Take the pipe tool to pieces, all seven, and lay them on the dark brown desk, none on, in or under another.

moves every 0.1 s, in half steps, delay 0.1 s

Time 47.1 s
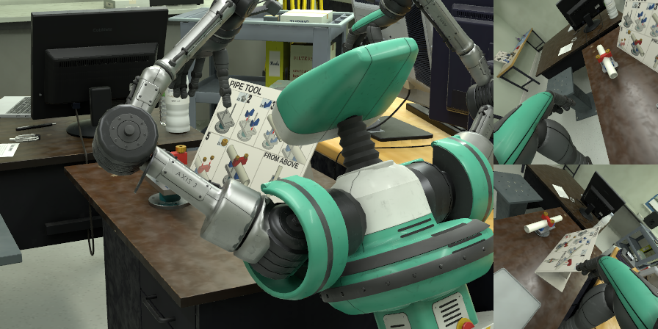C517 R570579694499600500435500576096t515488623i521606624m504606625r487607622l472604602e640595685 L488581633500600500564500423096t515512623i521394624m504394625r487393622l472396602e458584563

hold
B500502498
B500508492
B499517484
B499527476
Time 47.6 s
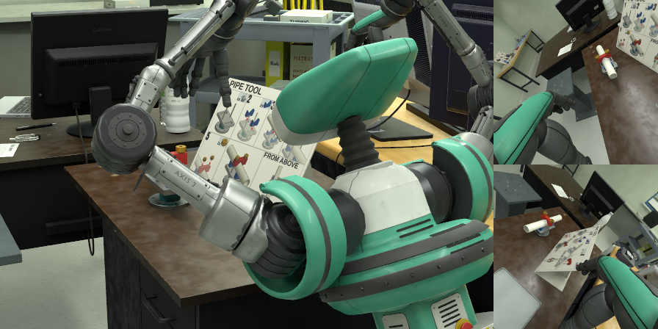C517 R571579693499600500437500577096t515488623i521606624m504606625r487607622l472604602e640595684 L488581634500600500563500422096t515512623i521394624m504394625r487393622l472396602e457584563

B499536469
B500543461
L497500499 B499550453
B500557447
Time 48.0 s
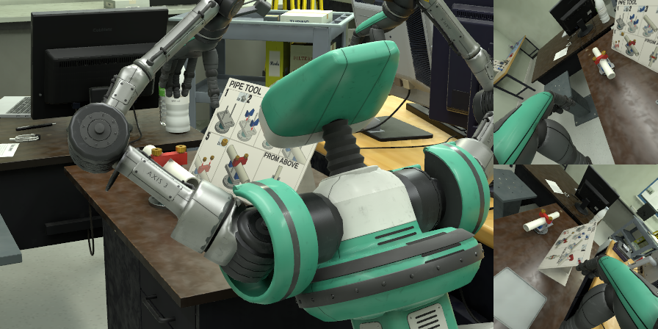C517 R571579684499600500444500583096t515488623i521606624m504606625r487607622l472604602e639595671 L483581632500600500555500417096t515512623i521394624m504394625r487393622l472396602e447584565

R499498498 B500563442
B501568438
B500572435
B501574433
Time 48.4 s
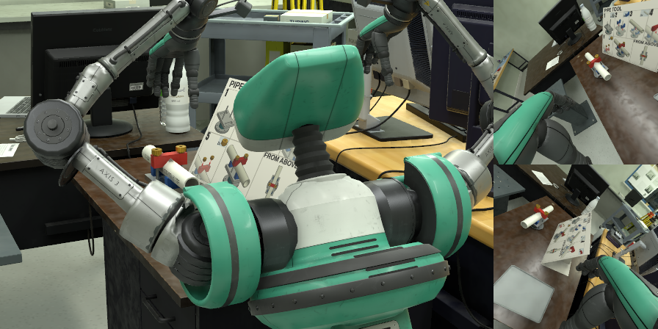C517 R570579669499600500458500591096t515488623i521606624m504606625r487607622l472604602e636595646 L475581632500600500541500409096t515512623i521394624m504394625r487393622l472396602e430584571

B501575431
B501576431
B500575432
B500573434
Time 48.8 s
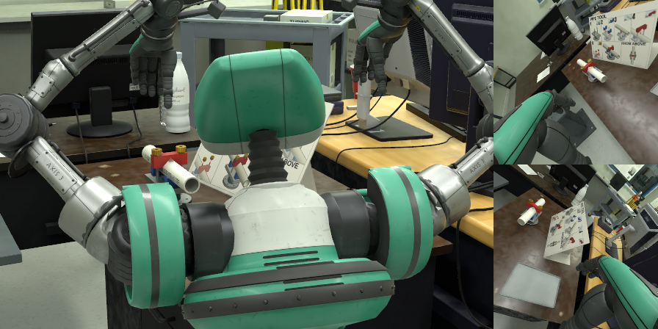C517 R566579652499600500476500597096t515488623i521606624m504606625r487607622l472604602e626595616 L465581633500600500523500403096t515512623i521394624m504394625r487393622l472396602e410584582

B501569436
B501565440
B500559446
B499553452
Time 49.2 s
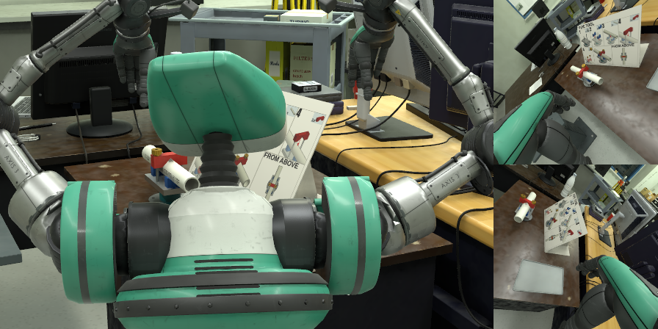C517 R559579637500600500493500600096t515488623i521606624m504606625r487607622l472604602e613595591 L457581636500600500506500400096t515512623i521394624m504394625r487393622l472396602e394584596

B499546458
B499538465
B499530473
B500521481
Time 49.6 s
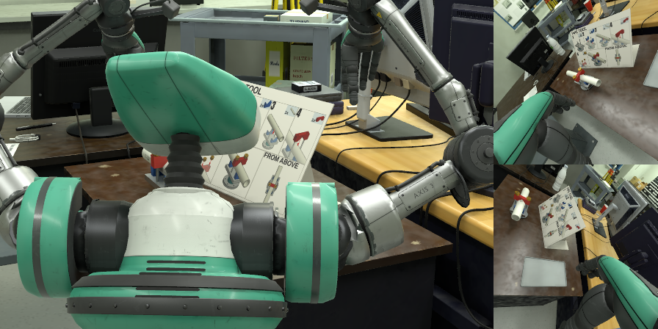C517 R554579628500600500505500600096t515488623i521606624m504606625r487607622l472604602e601595575 L452581639500600500495500400096t515512623i521394624m504394625r487393622l472396602e384584606

B500512489
B500506495
B500508493
B502515485
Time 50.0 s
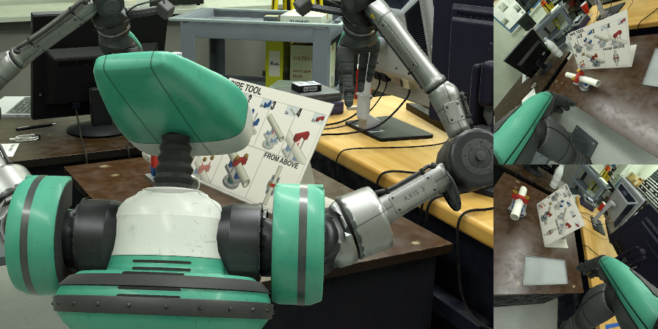C517 R553579626500600500508500600096t515488623i521606624m504606625r487607622l472604602e596595571 L451581640500600500492500400096t515512623i521394624m504394625r487393622l472396602e381584610

B503525477
B504534470
B505542462
B507549454
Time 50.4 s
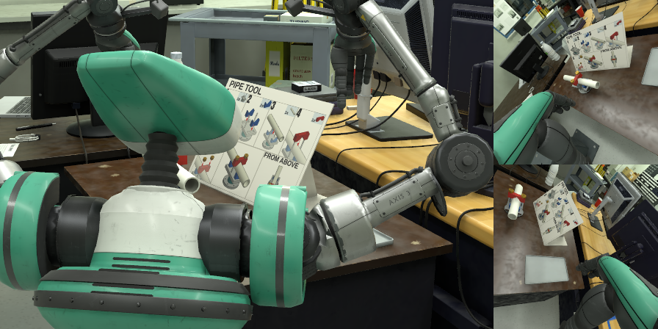C517 R548579621500600500516500599096t515488623i521606624m504606625r487607622l472604602e587595563 L448581644500600500483500401096t515512623i521394624m504394625r487393622l472396602e375584621

B508556447
B509562442
B510567438
B511571434
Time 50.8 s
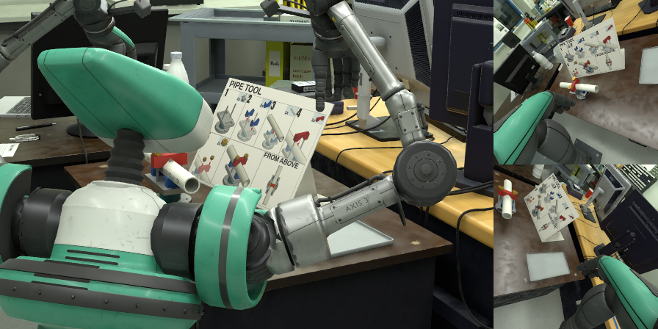C517 R540579615500600500529500596096t515488623i521606624m504606625r487607622l472604602e573595553 L444581651500600500470500405096t515512623i521394624m504394625r487393622l472396602e370584635

B512574431
B512576430
B512577430
B512576430
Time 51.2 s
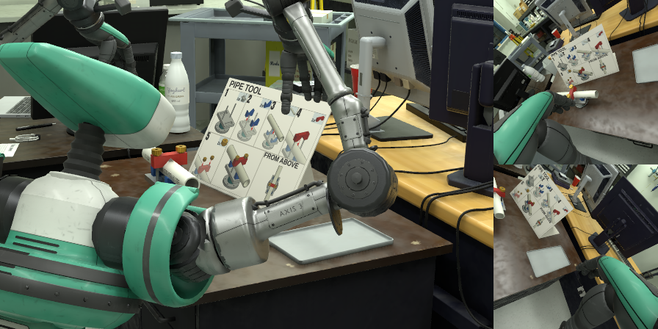C517 R527579609500600501547500588096t515488623i521606624m504606625r487607622l472604602e549595542 L440581662500600500453500412096t515512623i521394624m504394625r487393622l472396602e364584660

B512574432
B511571435
B510567438
B509562442
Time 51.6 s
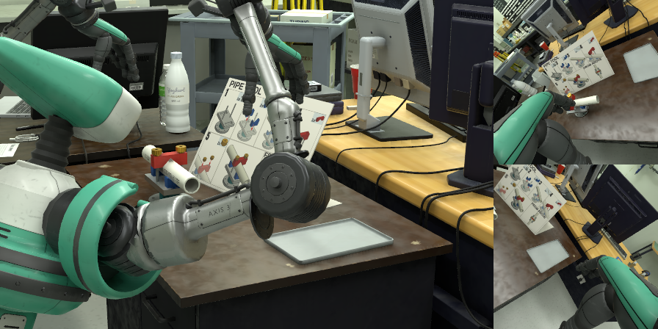C517 R513579605500600500562500578096t515488623i521606624m504606625r487607622l472604602e522595535 L437581674500600500437500422096t515512623i521394624m504394625r487393622l472396602e363584686

B508556448
B507549455
B506542461
B504534469
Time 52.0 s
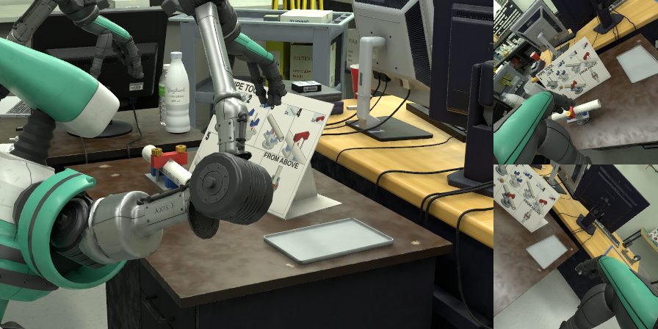C517 R503579604500600500573500569096t515488623i521606624m504606625r487607622l472604602e500595534 L437581683500600500427500432096t515512623i521394624m504394625r487393622l472396602e366584706

B503525477
B501516485
hold
hold
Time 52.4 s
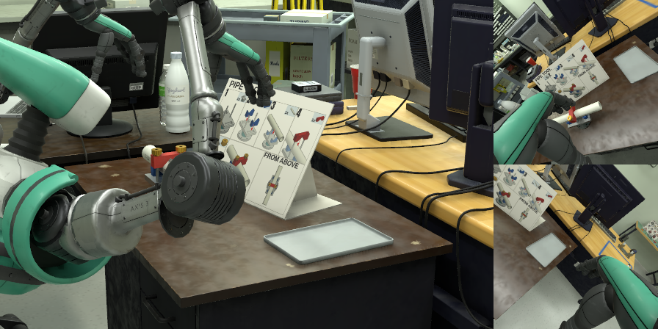C517 R499579604500600500577500564096t515488623i521606624m504606625r487607622l472604602e490594534 L438581687500600500423500436096t515512623i521394624m504394625r487393622l472396602e368584716

hold
hold
hold
hold
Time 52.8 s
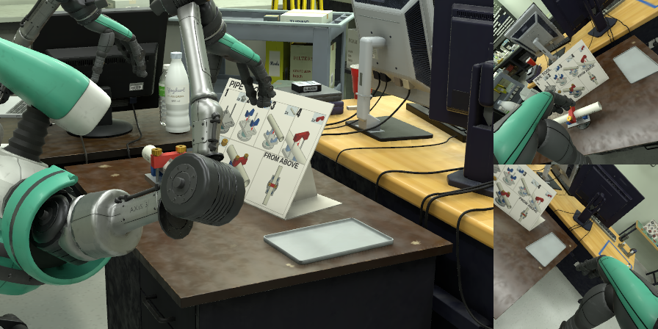C517 R499579604500600500577500564096t515488623i521606624m504606625r487607622l472604602e490595534 L438581686500600500423500436096t515512623i521394624m504394625r487393622l472396602e368584716

hold
hold
hold
Li501500500r500508501l500501501
Li502500500m501500500r500538496l502520507
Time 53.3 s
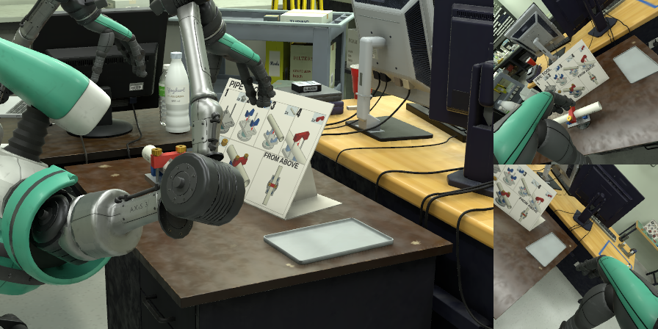C517 R499579604500600501577500564096t515488623i521606624m504606625r487607622l472604602e490595534 L438581686500600500423500436096t515512623i521394624m504394625r487393622l472396602e368584716

Lm502500500r502563471l505552499
Li502500500r502555450l507563472
Lr502529451l505543453
Lr501506472l502516460
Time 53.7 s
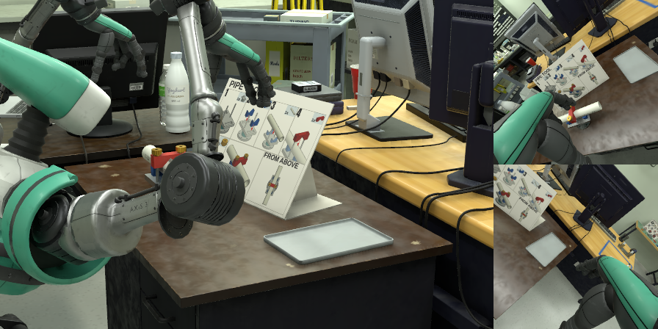C517 R499579604500600500577500564096t515488623i521606624m504606625r487607622l472604602e490595534 L438581686500600500423500436096t515512623i523395624m506394625r489459585l478456591e368584716

Ll500500483
Lr501499497l501500497
L502506510500506500500r500500498l501500498
L506516528500516500500r500500498
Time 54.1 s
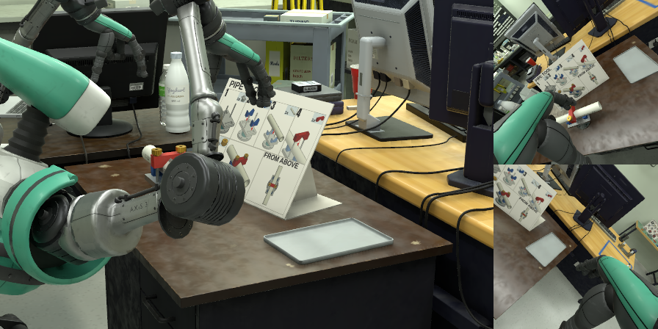C517 R499579604500600500577500564096t515488623i521606624m504606625r487607622l472604602e490595534 L438581686500600500423500436096t515512623i524395624m506394625r490460568l478462563e368584716

L509530546500526500500t500495501i500504501m500505500r500500499l500499497
L513538560500534500500
L514542566500538500500t500492501i500507501m500510500
L513544569499540498500t500493500i500506500m500505500
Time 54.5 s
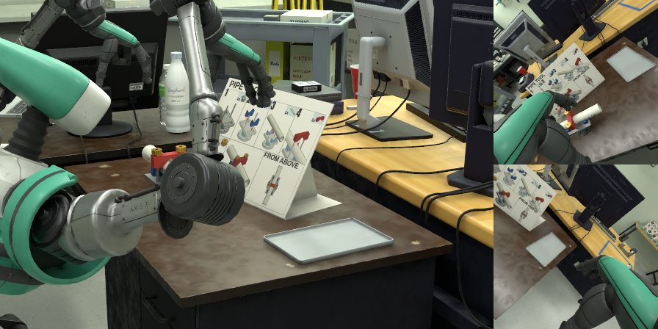C517 R499579604500600501577500564096t515488623i521606624m504606625r487607622l472604602e490595534 L440587696500600500412500453095t515508624i524398625m506398625r490460566l479461560e363594722

L513546569499542498500t500489500i500510500m500509500
L517548569500542500500t500490500i500511500m500510500
L519550568500540500500t500487501i500506501m500508500r500500499l500500499
L518550566500540500500t500497500i500501500m500501500r499500500l501500500e482536508
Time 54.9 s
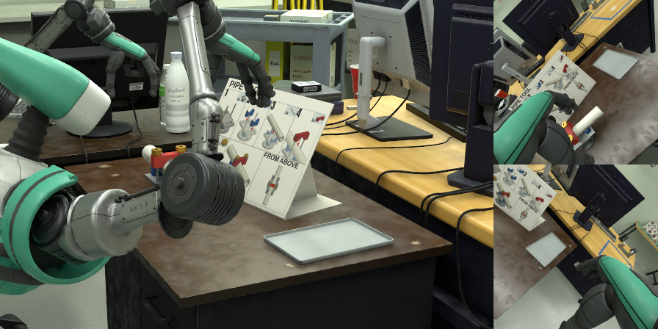C517 R499579604500600501577500564096t515488623i521606624m504606625r487607622l472604602e490595534 L443596708500600500403500476074t515497624i524409626m506408625r490460566l479461560e359603725

L516548565501540497500t500495500i500504500m500503500r499500500
L514546566501540497500t500492499i500508499m500509500r500500501
L514548566500542500500t500490500i500510500m500512500
L514552566500542500500t500496500i500510500m500511500
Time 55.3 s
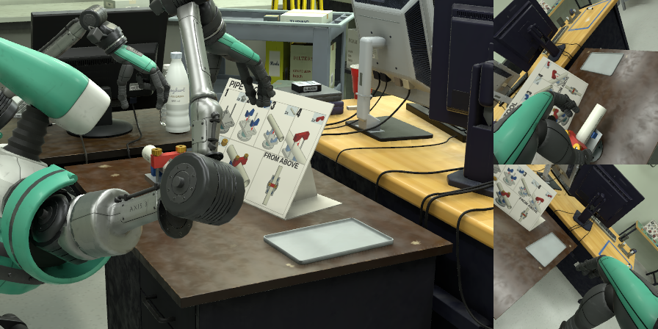C517 R499579604500600501577500564096t515488623i521606624m504606625r487607622l472604602e490594534 L446606721501600500400501504061t515490624i524415626m506414625r490460566l479461560e356610726

L512558562500540500500t500497500i500505500m500505500
L511562561502540499500t500496500m500503500
L514562557502540499500t501483497i499508499m500507498r500500497l500500498
L514560553502538499500t499500500i500501500m501501500r500500499l499500500
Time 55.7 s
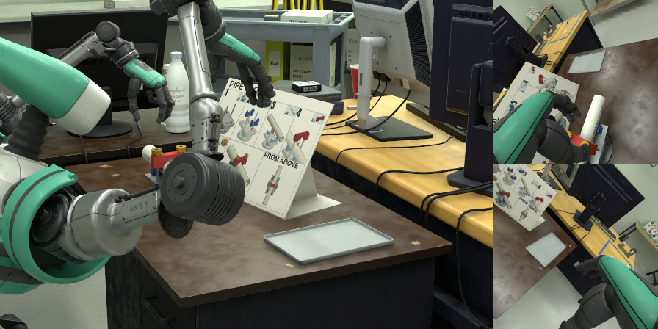C517 R499579604500600501577500564096t515488623i521606624m504606625r487607622l472604602e490594534 L448617734500600499405500532045t515483624i524423625m506424625r490460566l479461560e360615727

L512552538500532500500t500503500
L506540524500524500500r500500501l500500501
L502524510500514500500i500499500m500499500
L501510502502506499500r500500501
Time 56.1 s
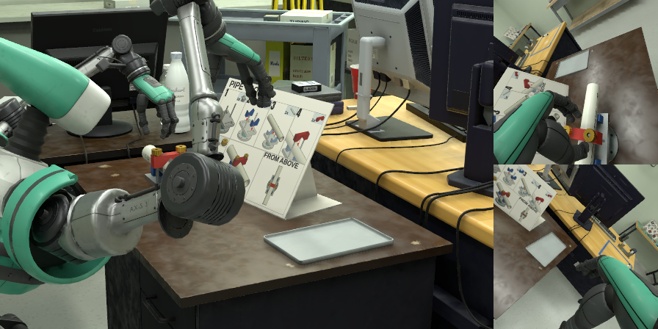C517 R499579604500600500577500564096t515488623i521606624m504606625r487607622l472604602e490594534 L450628743500600499416501554042t515482624i524425625m507425625r490460565l478461560e366619728

L500502500
hold
hold
L499516498e492500501
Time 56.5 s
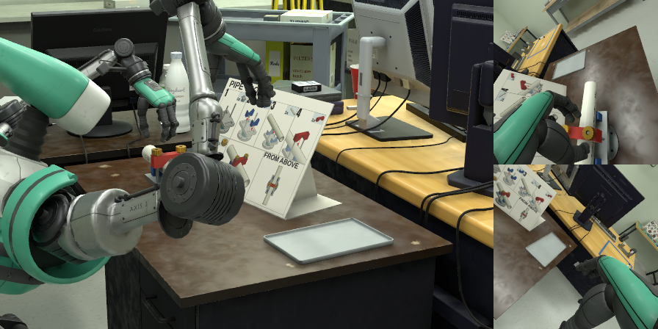C517 R499579604500600501577500564096t515488623i521606624m504606625r487607622l472604602e490594534 L451629743501600500416501555042t515482624i524425625m507425625r490460566l479461560e366619728

L498532496e486508502
L498540496e484512503
L501536497
L501528497
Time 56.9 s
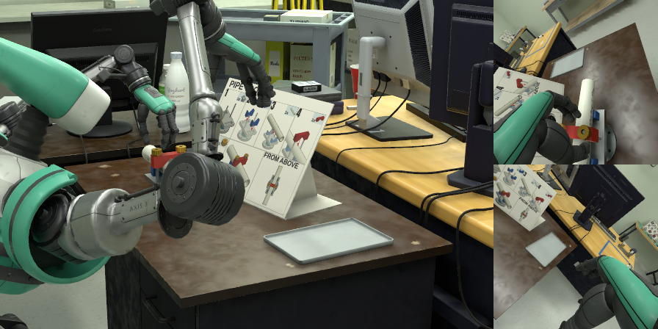C517 R499579604500600501577500564096t515488623i521606624m504606625r487607622l472604602e490594534 L450634743500600500416500555042t515482624i524425625m507425625r490460566l479461560e363621728

L500516500
L498506501
hold
hold
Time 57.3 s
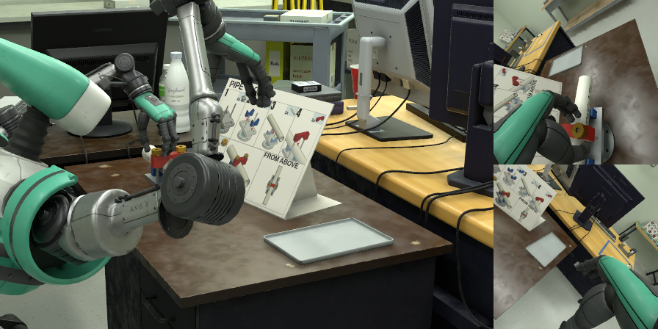C517 R499579604500600501577500564096t515488623i521606624m504606625r487607622l472604602e490595534 L451638743501600500416501555042t515482624i524425625m507425625r490460566l479461560e362622728

L499500498
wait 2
L500500500t500495500i500506500m500505500
L501500502500498500500t500489500i500511500m500511500
L500500500500494500500t500489500i500512500m500512500
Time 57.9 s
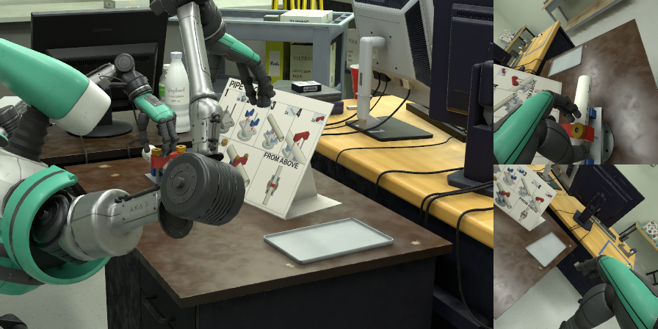C517 R499579604500600500577500564096t515488623i521606624m504606625r487607622l472604602e490595534 L451639742501600500416501555041t515481624i524426625m507426625r490460566l479461560e362622728

L499498498500486500500t500490500i500505500m500510500
L499498498500476500500t500498500i500505500m500505500
L500498500500464500500t501496499i500503499m500502499
L500500500500450500500t502483494i499509497m499508496r500500497l501500498
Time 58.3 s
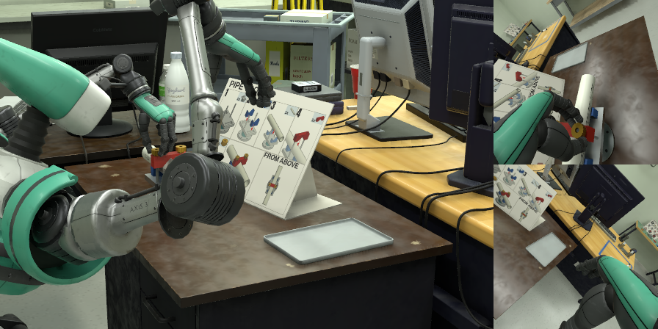C517 R499579604500600500577500564096t515488623i521606624m504606625r487607622l472604602e490595534 L451639742500600500412500547022t515473625i524436626m507436626r490460566l478461560e360623728

L498498501500434500500t503473489i498513495m499512493
L497498499500416500500t504473490r500500497l501500497
L498496501500402500500t506473490i498514496m499514494r500500497e463486495
L500496500500394500500t509471489i497515495m499517493r500500497l501500497
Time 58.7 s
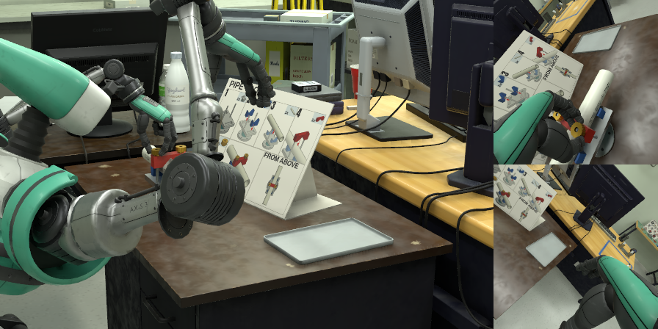C517 R499579604500600500577500564096t515488623i521606624m504606625r487607622l472604602e490595534 L451639742500600500400500505017t511469623i524439625m506436624r490460564l479461558e352623727

L500496500500392500500t510471488r500500497
L499498498500392500500t510470488i496515494r500500497l500500498
L499498498500392500500t510471488r500500497l500500498e550482504
L499498498500390500500t509472489i497515494m499516493l500500498
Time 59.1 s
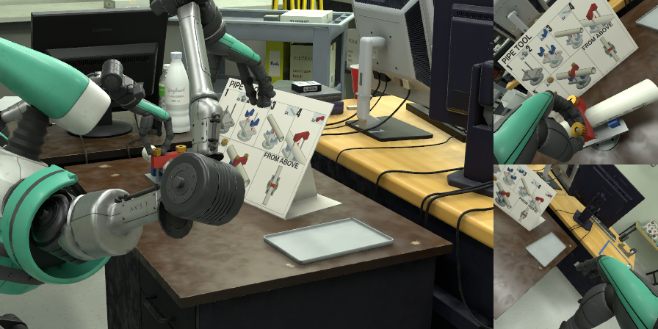C517 R499579604500600500577500564096t515488623i521606624m504606625r487607622l472604602e490594534 L451639742500600500428500431017t512469623i524439625m506437625r490460560l479461555e354619727

L500498500501390502500t508475490i497513495m499513494r500499498l500499498
L501500497501392502500t507480493i498511496m499511496e585470495
L501500497499392503500t506483495i498509497m500509497l500499499e586446486
L501500497499394503500t506485495i498509497m500508497r499499499l500499499e576416475
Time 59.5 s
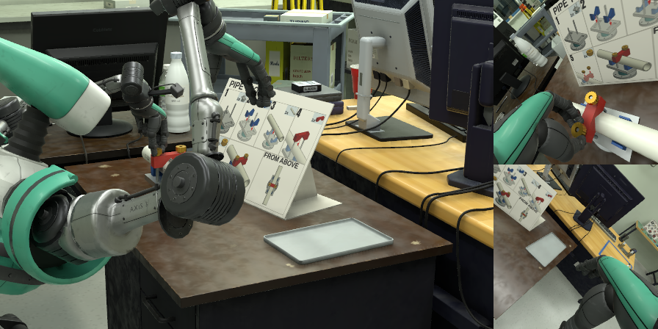C517 R499579604500600500577500564096t515488623i521606624m504606625r487607622l472604602e490594534 L451639743501600500485500401017t514470624i524438625m506438625r491460558l479460552e365616728

Re501500502 L501500497499398503500t504488497i498507498m500506498e574396461
L501500497499410503500t501495499i499503499m500503499e567400453
L502498499499430503500t500501500i500499500m500499500r501501501l500501501e555426456
L501498497499476503500t500502500i500499500m500498500
